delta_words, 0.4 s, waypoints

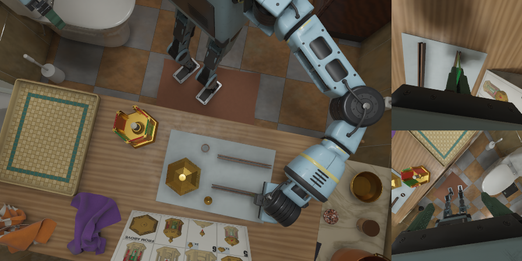R -359 599 360, 0 100 0, -73 0 68, 110. L 221 927 -117, 0 100 -1, -20 -1 -98, 3. Base. Camera 1028, 0 99 12, 100 0 0

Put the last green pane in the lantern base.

R right 0 L up 21 close 3 B500500500
